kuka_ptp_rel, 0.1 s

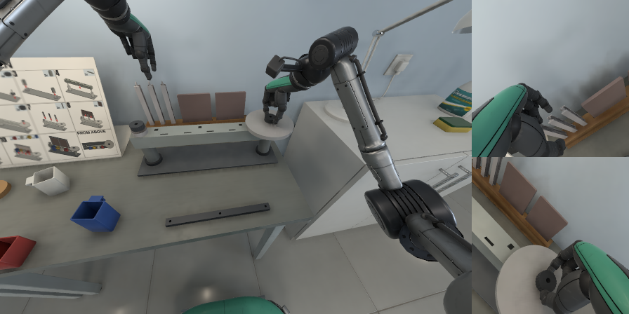R joints 66 31 -23 104 43 -98 17, 612 -183 156, 0 0 -100, 96 27 0, 15, tips 12 26 124, 16 67 125, 6 45 63, -10 43 56, -22 41 51. L joints 106 24 -57 63 53 -86 31, 734 158 247, 0 0 -100, -100 -1 0, 31, tips 15 -15 124, 15 -78 125, 6 -43 74, -10 -40 66, -21 -39 60. Torso joints 125. Base. Head -8 30. Camera 216 -12 415, 67 -12 -73, -13 -99 4

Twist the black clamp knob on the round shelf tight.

R: PTP_REL {A1 -0.08, A2 -0.06, A3 -0.06, A4 0.13, A5 -0.30, A6 -0.06, A7 0.45}
R: GRIP(0.7)
L: PTP_REL {A1 0.00, A2 0.02, A3 0.00, A4 0.05, A5 0.00, A6 -0.02, A7 0.03}
L: GRIP(30.9)
